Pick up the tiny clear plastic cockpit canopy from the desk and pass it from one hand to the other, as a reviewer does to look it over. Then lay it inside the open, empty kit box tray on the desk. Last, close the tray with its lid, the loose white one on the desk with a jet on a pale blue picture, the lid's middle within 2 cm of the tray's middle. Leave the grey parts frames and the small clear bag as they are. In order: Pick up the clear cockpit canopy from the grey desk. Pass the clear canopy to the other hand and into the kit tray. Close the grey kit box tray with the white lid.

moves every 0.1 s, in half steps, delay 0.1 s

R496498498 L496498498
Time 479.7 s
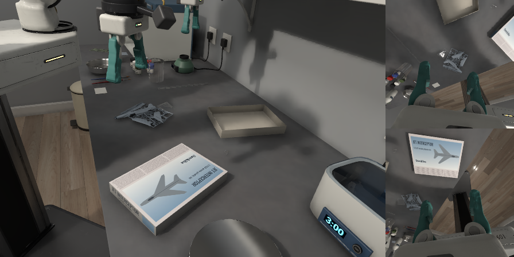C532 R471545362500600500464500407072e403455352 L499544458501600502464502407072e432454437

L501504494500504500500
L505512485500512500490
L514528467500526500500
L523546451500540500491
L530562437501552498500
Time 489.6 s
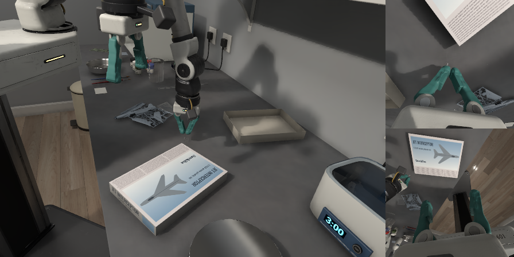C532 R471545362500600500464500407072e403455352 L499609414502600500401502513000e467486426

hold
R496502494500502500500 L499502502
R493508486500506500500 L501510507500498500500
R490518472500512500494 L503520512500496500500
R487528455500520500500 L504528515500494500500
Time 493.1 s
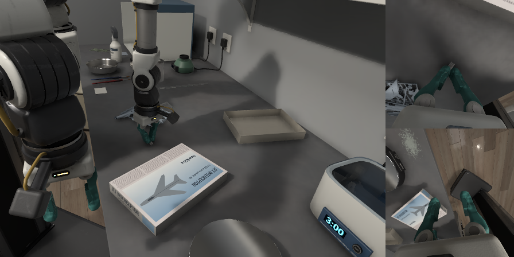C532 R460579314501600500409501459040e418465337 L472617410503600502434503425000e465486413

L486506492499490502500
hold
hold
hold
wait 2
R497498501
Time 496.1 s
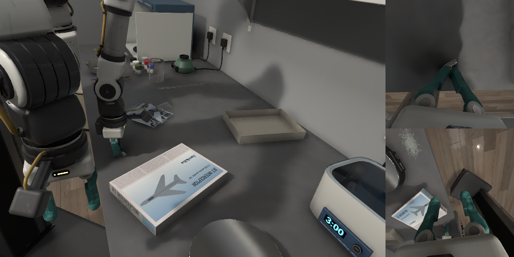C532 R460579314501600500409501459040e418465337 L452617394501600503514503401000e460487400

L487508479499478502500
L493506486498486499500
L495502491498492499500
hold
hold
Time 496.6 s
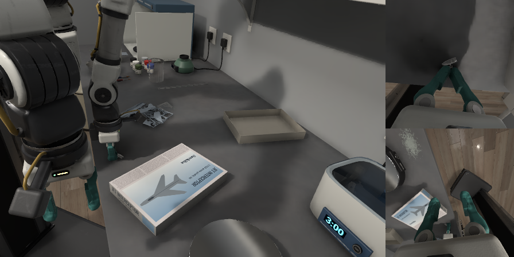C532 R460579314501600500409501459040e418465337 L450618390500600503527503404000e460488399

hold
L500494500
R498500504500500500497 L501482503
R497504516500496500500 L508462508500504500500
R495510533500490500491 L516444518500506500514
R493520562500482500500 L531430535500510500506
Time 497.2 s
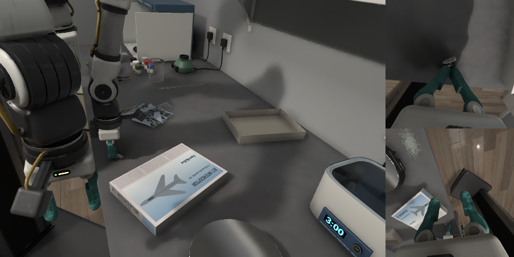C532 R460579315500600500409500458040e418465338 L451614390500600503526503404000e459485399

R492528588501476498483 L545424552500514500511
R492532608501470498500 L556428566500518500500
R493534617500468500493 L565434576500520500510
R491534621500466500500 L569440582500520500500
R491534621500466500493 L572444586502520501518
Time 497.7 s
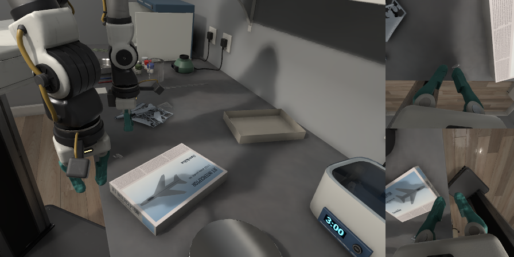C532 R459586335501600500420501440016e420467346 L462598402500600502515502401017e448468405

R488534619501466498500 L573448588502520501500
R488534617501468498500 L573448588503522499511
R489534615501468498500 L571448587501522498500
R489536611500470500493 L564448578501520498505
R490538598500476500500 L550458561500514500500
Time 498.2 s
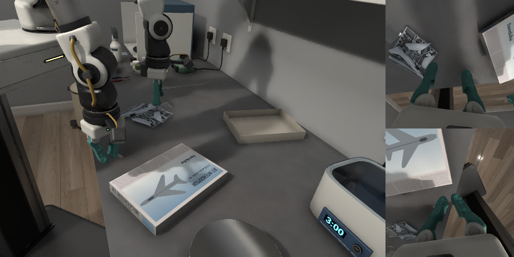C532 R457595364501600500439501421007e423472361 L480585423500600502497502400046e445462415

R493540586500482500500 L532472538502510501500
R493542577503486499500 L516486518
R492540569503488499500
R492532553501492498500
R494520534501494498500 L496498500501500498500
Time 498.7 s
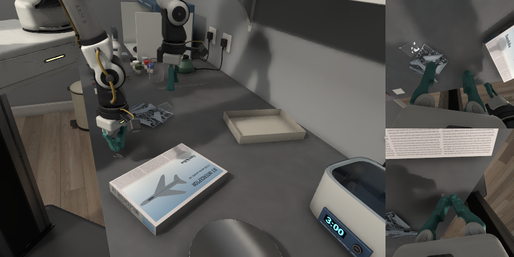C532 R456605386500600501453501412000e425482374 L488579432500600502490502401051e445461419

R495510517
hold
R498498499500500500500
hold
hold
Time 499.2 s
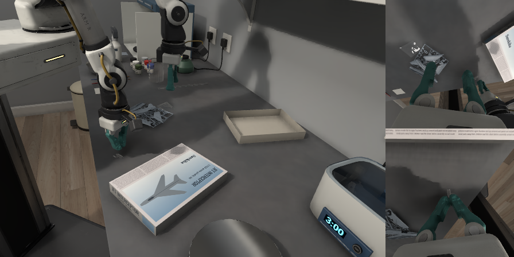C532 R455608391501600501455501411000e424485378 L487579432501600502490502401051e445461419

L498498499
R498504499500504500500
R497514503500512500500
R493526506500518500500
R492532508500522500500
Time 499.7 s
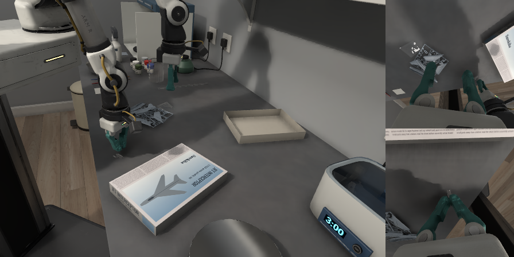C532 R455610391500600500451500413000e425486378 L487579432501600502490502401051e445461419

R491532505501518498500
R495526502
R496518500
R498510499
R496504498500496500500
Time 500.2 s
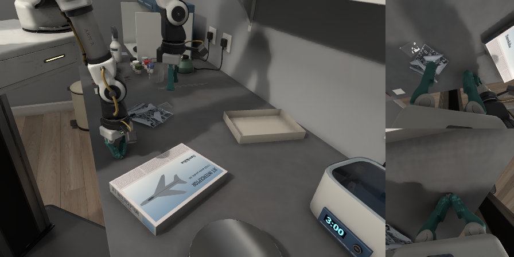C532 R454616392501600500442501418000e426492381 L487579432501600502490502401051e445461419

R493504495500488500500
R487504490500478500500
R481504483500468500500
R479504478500462500500
R479506473499460502500
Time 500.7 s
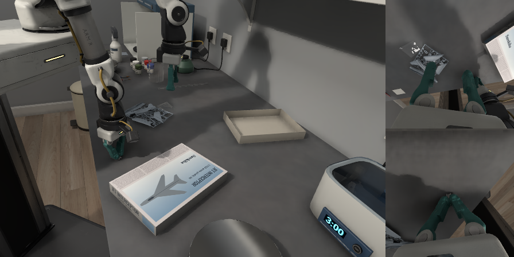C532 R452616391501600501456501410000e427491379 L487579432501600502490502401051e445461419

R481506474500460500500
R480506472499460502500
R484506476500460500500
R485504474500460500500
R486504472500460500500
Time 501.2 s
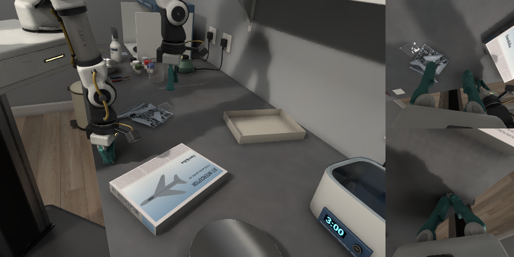C532 R449616385501600501489501401000e428490375 L487579432501600502490502401051e445461419

R489504471500460500500
R489504469499458502500
R493504471500460500500
R495506472500460500500
R495506472500460500500
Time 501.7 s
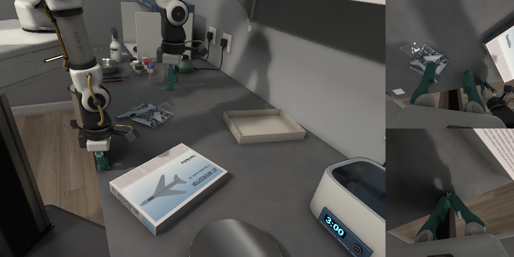C532 R446616379500600501523501403000e430488370 L487579432501600502490502401051e445461419

R496506470500460500500
R499504467500460500500
R499506471498464499500
R500506476498472499500
R500502485498482499500
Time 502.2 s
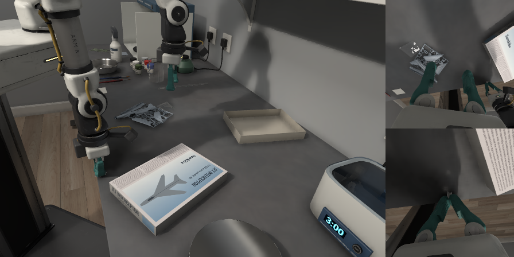C532 R446616373500600501552501415000e432488364 L487579432501600502490502401051e445461419

R500496491
R500490496500508500507
R498484499503528499500
R497484501507552499510
R497488501510576498500
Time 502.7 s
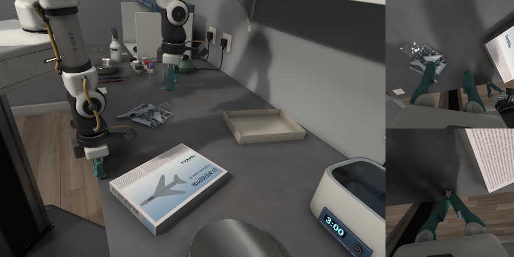C532 R446614371500600502547502412000e432486363 L487579432501600502490502401051e445461419

R500494500510590498512
R501496498511598496500
R500496500512596497506
R498496499512596497500
R499496497512596498507
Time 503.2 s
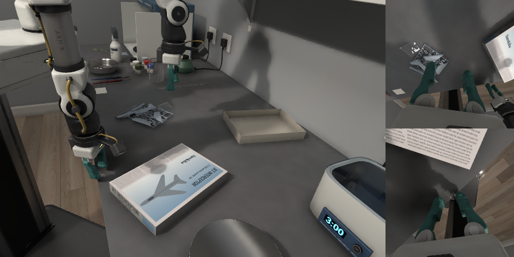C532 R447613372507599509473510404024e432485360 L487579432501600502490502401051e445461419

R501498498512596498500
R501498498512594497506
R498498499511590496500
R497498497508576497500
R497498497507554499500
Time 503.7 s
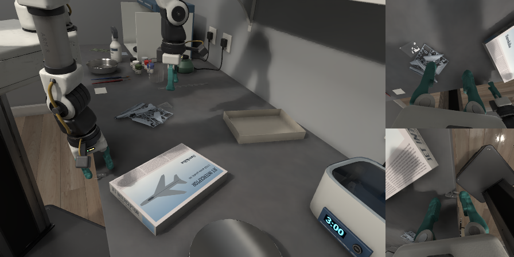C532 R447613371516598508414518453037e433485355 L487579432501600502490502401051e445461419

R499498497504532500500
hold
R500498500501502498505
hold
hold
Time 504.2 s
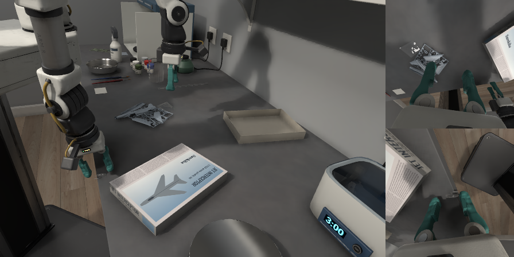C532 R448612371518598508406520472038e433485353 L487579432501600502490502401051e445461419

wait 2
R497502501500502500500
R497508501498506499500
R497514503496512498503
R495518502496516498503
R495516502498512499503
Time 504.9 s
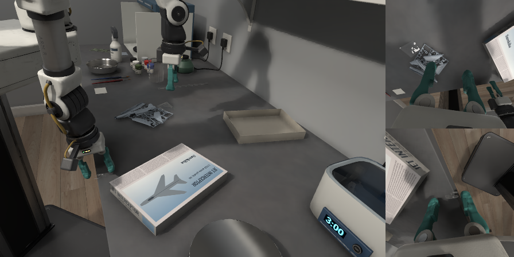C532 R448614371519598506405520475042e434486354 L487579432501600502490502401051e445461419

R497512501498504499503
R497506501500500500495
R498502499500500500500
hold
hold
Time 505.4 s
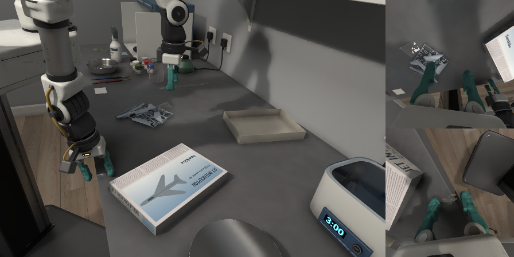C532 R447617372519598504404520479040e435489356 L487579432501600502490502401051e445461419

R498498499
R498498499500500500492
hold
hold
hold
R498498499500500500493
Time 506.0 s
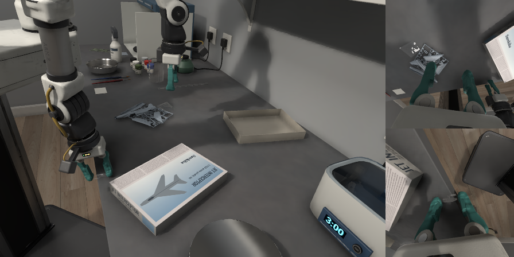C532 R447617372519598504404520479032e435489356 L487579432501600502490502401051e445461419

hold
hold
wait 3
R498496499
R498490499
R503480499
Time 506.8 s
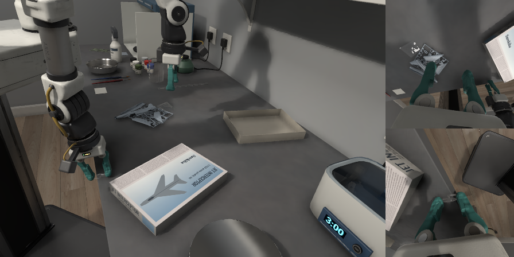C532 R447616372519598504404520479026e435489356 L487579432501600502490502401051e445461419

R512472503
R518468508
R519470511
R515478506
hold
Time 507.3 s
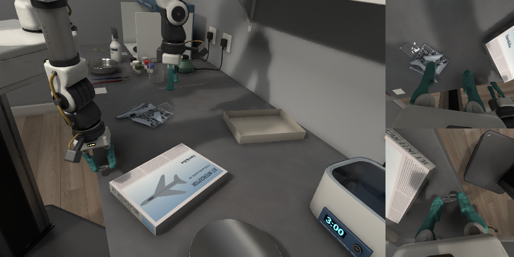C532 R451610373519598504404520479026e431483359 L487579432501600502490502401051e445461419

hold
hold
hold
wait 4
R499492497507502499500 L495496487493502501500
R502484496515502500500 L491494474485502504500
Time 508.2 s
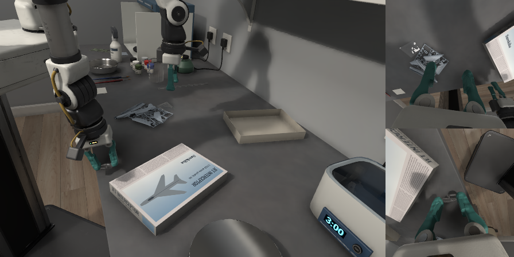C532 R451610373519598504404520479026e430482360 L487579432501600502490502401051e445461419

R507470490530506500500 L487490451471504507500
R508458486541508500500 L482488431459506508500
R514448482550510500500 L479484419450508509500
R517444481555508500500 L476480415447508512503
R520442480559510499500 L474476415444508513500e513510525
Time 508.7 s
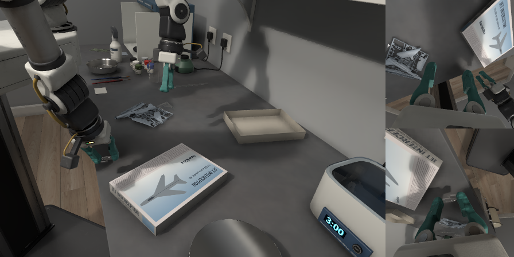C532 R454601371520593531403523491026e430481332 L484577417493596474486473405051e445460425

R520444480559510499500 L476476415444508513497e518514523
R520442480559510499500 L477478412443508510500e525522533
R520440480557510499500 L478478410443508510494e532528547
R517438481557510499500 L477476412442508512500e534534552
R517440481557510499497 L478474416444508513495e537544560
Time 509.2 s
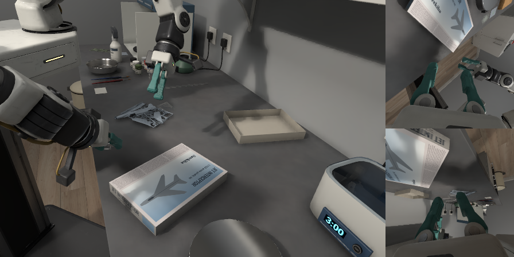C532 R458587366524570567403523511026e412492294 L478572396481574436485433427045e449464432

R517440481557510499500 L477476418444508513500e539558576
R520438480559510499500 L475476417442506512496e541576587
R520438480559510499500 L474476419442506512500e540594589
R518438479557510499500 L477474422444506513495e537608579
R518438479557510499496 L476476424445508511500e536622568
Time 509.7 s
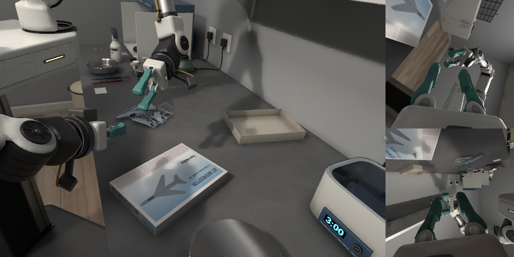C532 R463573361531533589405514528026e395508281 L472566376470536412490407465033e458478449

R515444480553508499508 L477478431450506509500e528624551
R513458486540506498500 L484482447460504507500e517606536
R507470490529506499500 L489488465473502506500e508576521
R502484494 L494494484486500503500e504542511
L496496494495500502503
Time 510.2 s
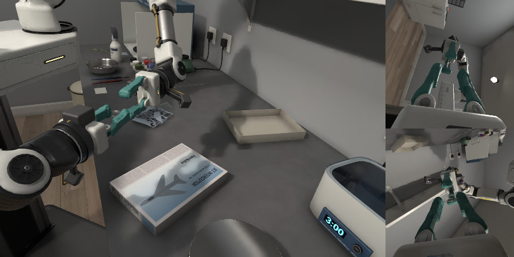C532 R466562357537501593407504537026e387521279 L469562362464504407496400497031e464503460

L498498499497500501503
L497500501500500500503
L497500501500500500497
L497498501
hold
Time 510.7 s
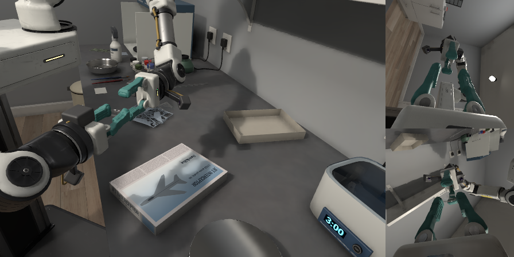C532 R466562357537501593407504537026e386522279 L468562362464502407497400499034e464505461

hold
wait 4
R498498504
hold
hold
hold
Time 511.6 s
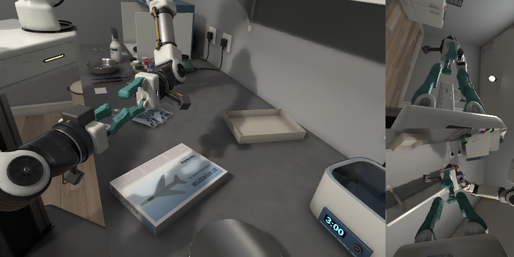C532 R466562357537501593407504537026e387522279 L468562362464502407497400499030e464505461

L495500496e498508504
L494500489e500516504
L490502483e500522504
L490500478e502520501
L489502480e502522501
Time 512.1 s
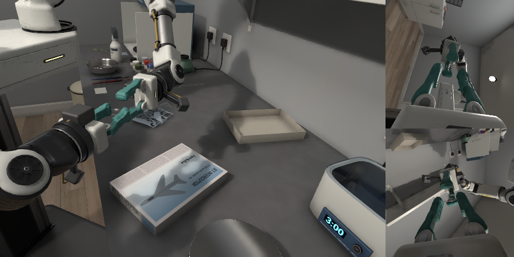C532 R466562357537501593407504537026e387522279 L467563359464502407497400499030e464508461

L492500483e501520503
L494500489e500514504
Le498514504
L496498498
hold
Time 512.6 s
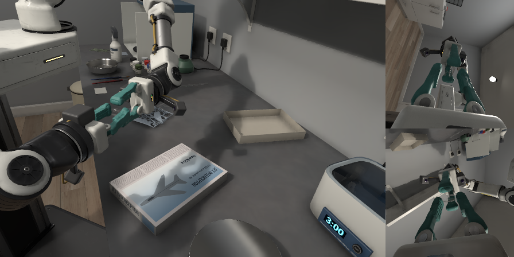C532 R466562357537501593407504537026e387522279 L466563356464502407497400499030e465512462

hold
hold
L499498502500500500490
hold
hold
hold
